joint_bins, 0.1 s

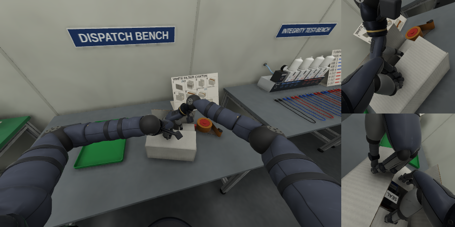R joints 74 11 -82 61 102 -61 -51, 585 57 891, 1 1 -100, -3 100 1, 96, tips 16 -9 123, 21 105 124, 4 107 125, -12 106 121, -28 104 102. L joints 66 38 -77 121 39 -78 62, 495 66 927, 3 -1 -100, -95 31 -3, 0, tips 14 -42 123, 22 -51 126, 4 -48 125, -12 -49 121, -28 -53 109. Torso joints 692. Base. Head 7 41. Camera 132 9 1411, 75 9 -66, 12 -99 0

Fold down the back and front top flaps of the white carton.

128 128 128 128 128 128 128 255 128 128 128 128 128 128 128 128 128 128 128 128 128 128 128 119 131 125 130 108 136 134 0 128 128 128 128 128 128 128 128 128 128 128 128 128 128 128 128 128 128 128 128 128
